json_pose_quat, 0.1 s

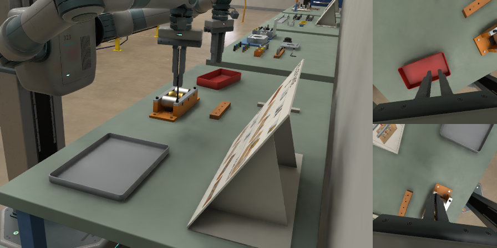R 553 -65 126, -1 0 -100, -96 -27 1, 4. L 542 361 107, -1 0 -100, -41 -91 1, 22. Base. Camera 986 -1111 467, -33 86 -39, 93 38 5
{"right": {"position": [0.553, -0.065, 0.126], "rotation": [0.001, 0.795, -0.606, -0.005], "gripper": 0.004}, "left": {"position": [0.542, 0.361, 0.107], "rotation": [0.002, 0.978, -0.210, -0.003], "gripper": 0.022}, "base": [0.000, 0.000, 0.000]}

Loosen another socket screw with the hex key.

{"right": {"position": [0.553, -0.064, 0.121], "rotation": [-0.001, 0.808, -0.589, 0.001], "gripper": 0.000}, "left": {"position": [0.543, 0.361, 0.107]}}
